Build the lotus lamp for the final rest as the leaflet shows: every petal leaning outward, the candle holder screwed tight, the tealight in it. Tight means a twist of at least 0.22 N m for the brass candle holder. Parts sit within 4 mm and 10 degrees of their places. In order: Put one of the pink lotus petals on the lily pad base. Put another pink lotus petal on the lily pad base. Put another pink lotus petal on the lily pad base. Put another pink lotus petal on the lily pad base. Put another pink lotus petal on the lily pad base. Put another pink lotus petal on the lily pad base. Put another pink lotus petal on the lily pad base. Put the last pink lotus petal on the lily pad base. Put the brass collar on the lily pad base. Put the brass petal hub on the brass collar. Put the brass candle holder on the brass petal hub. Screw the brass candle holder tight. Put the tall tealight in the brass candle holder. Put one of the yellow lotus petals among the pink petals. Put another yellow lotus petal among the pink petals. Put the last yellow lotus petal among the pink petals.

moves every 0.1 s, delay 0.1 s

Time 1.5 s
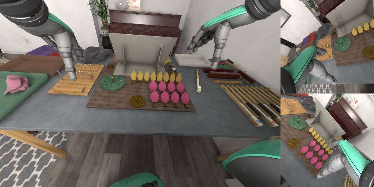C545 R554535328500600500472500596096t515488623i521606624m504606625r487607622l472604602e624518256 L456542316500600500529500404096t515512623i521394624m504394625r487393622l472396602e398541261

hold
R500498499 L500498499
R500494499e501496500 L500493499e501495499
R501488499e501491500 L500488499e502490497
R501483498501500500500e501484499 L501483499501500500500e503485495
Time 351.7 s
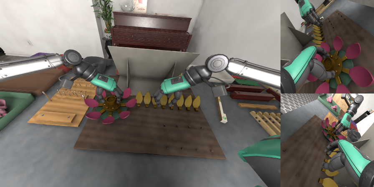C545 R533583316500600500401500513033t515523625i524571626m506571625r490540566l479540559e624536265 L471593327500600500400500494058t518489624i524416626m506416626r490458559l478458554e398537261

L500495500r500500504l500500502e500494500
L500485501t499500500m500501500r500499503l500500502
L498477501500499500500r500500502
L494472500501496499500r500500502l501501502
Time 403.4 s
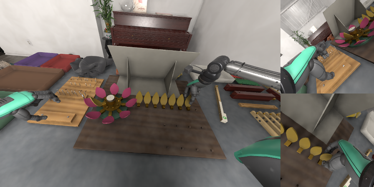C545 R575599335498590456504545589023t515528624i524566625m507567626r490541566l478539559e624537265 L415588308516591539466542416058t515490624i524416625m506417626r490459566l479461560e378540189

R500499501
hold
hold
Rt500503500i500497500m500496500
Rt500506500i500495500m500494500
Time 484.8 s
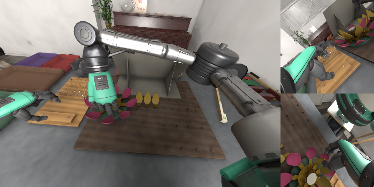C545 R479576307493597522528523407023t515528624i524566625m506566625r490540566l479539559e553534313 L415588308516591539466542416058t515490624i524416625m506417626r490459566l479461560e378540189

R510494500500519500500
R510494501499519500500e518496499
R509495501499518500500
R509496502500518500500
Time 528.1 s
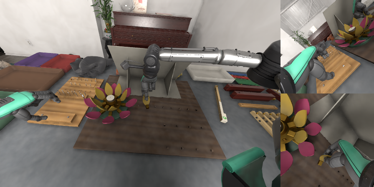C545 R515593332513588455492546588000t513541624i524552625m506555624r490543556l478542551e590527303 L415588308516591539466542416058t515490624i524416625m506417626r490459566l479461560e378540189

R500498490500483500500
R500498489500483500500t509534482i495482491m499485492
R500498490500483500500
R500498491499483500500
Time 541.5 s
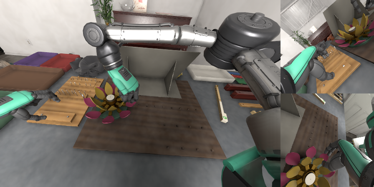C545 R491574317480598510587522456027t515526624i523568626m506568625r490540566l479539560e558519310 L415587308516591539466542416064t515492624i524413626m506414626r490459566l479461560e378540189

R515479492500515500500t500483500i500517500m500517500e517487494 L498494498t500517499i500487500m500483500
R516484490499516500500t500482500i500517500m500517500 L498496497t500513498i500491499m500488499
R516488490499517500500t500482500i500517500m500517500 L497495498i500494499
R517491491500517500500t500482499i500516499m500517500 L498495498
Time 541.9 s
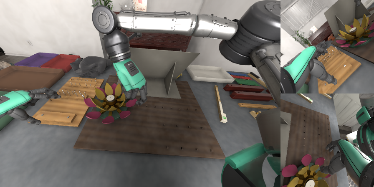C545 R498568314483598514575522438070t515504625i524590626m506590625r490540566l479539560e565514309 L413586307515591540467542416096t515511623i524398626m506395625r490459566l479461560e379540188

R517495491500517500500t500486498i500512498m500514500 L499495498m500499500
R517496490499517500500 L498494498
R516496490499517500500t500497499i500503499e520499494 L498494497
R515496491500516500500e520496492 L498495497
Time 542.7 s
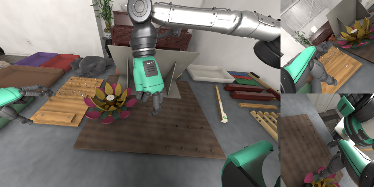C545 R513563305493598520532522408096t515488623i524606624m506606625r490540566l479539560e585514302 L412581305515591539467542416096t515513623i524396625m506394625r490459566l479461560e380540184

R516496490500517500500 L498495497
R517496491500516500500 L498495497
R517497493500516500500 L498495498
R517498494499517500500 L499495499
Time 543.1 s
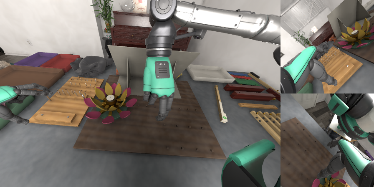C545 R519561302497597522511522403096t515488623i524606624m506606625r490540566l479539560e593515298 L411579305515591540467542416096t515513623i524396625m506394625r490459566l479461560e380541183

R517500494499517500500 L498495499
R518500493500516500500 L498494498
R519499493500516500500 L498494498
R518499493500517500500 L498494498
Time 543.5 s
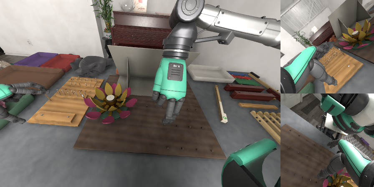C545 R527561299502598522486522403096t515488623i524606624m506606625r490540566l479539560e603519292 L410576304515591540467542416096t515513623i524396625m506394625r490459566l479461560e380541182

R517500493500517500500 L497495498
R517500493499517500500 L497495498
R518500493499516500500 L498495499
R517501494500516499500 L499495499
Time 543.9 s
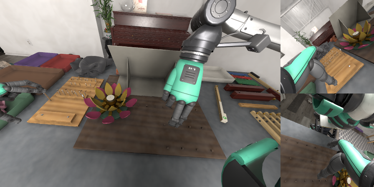C545 R535561296507598520462521410096t515488623i524606624m506606625r490540566l479539560e612524284 L409574303515591540467542416096t515513623i524396625m506394625r490459566l479461560e381541182

R515501495500515499500 L499495499
R511500496500511500500 L499497499
R507500498500506500500 L499498499
R503500499500503500500
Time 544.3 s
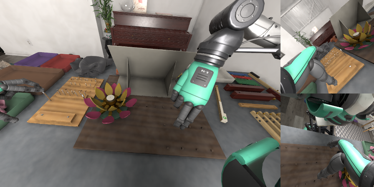C545 R541562294512598518445522419096t515488623i524606624m506606625r490540566l479539560e619530275 L408573303515591539467542416096t515513623i524396625m506394625r490459566l479461560e381541181

hold
hold
hold
hold
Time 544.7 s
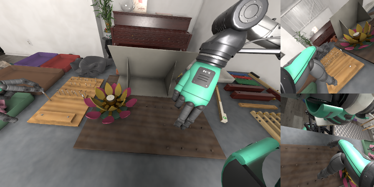C545 R541562294512598518444522420096t515488623i524606624m506606625r490540566l479539560e619530274 L408573303515591539467542416096t515513623i524396625m506394625r490459566l479461560e381541181

hold
hold
hold
hold
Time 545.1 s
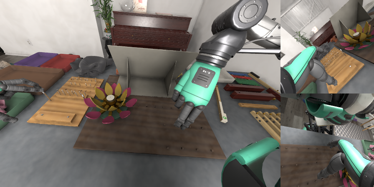C545 R541562294512598518444521420096t515488623i524606624m506606625r490540566l479539560e619530274 L408573303515591539467542416096t515513623i524396625m506394625r490459566l479461560e381541181

hold
hold
hold
hold
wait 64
done
